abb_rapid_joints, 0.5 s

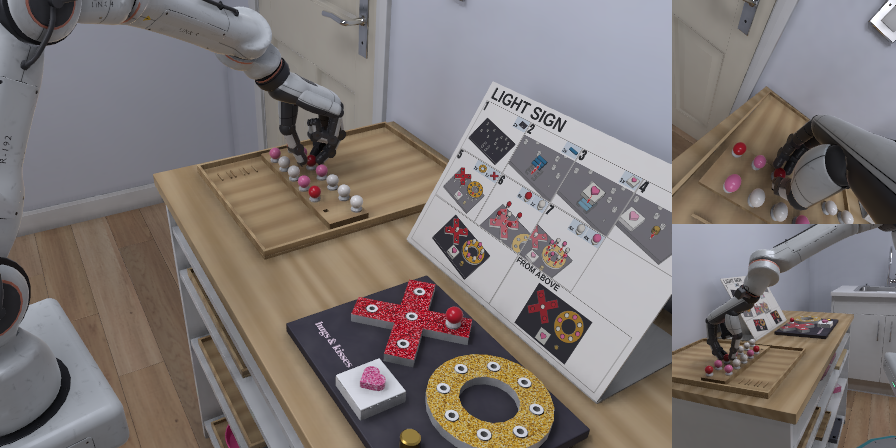R joints -22 24 93 -44 41 44, 715 210 51, -1 0 -100, 99 -17 -1, 12, tips 21 50 176, 34 83 178, 9 84 177, -14 58 85, -30 57 77. Torso joints 386. Base. Camera 51 -742 639, 51 67 -54, 79 -61 0
MoveAbsJ [-22.0,23.6,93.3,-43.6,41.0,43.9], vmax, fine, tool0;
g_MoveTo 12.0;
Set_thumb [21.0,50.0,176.2];
Set_index [33.6,82.9,177.9];
Set_middle [8.6,83.9,177.4];
Set_ring [-13.8,58.0,84.7];
Set_little [-29.8,57.1,76.7];
Set_torso [385.8];
Set_base [0.0,0.0,0.0];

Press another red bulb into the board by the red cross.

MoveAbsJ [-21.9,22.7,92.4,-42.7,42.8,41.7], vmax, fine, tool0;
g_MoveTo 0.3;
Set_thumb [22.3,64.1,172.1];
Set_index [31.7,73.6,174.7];
Set_middle [8.4,77.7,175.1];
Set_ring [-14.7,59.2,80.0];
Set_little [-29.9,58.4,73.1];
Set_base [0.0,-0.1,0.0];
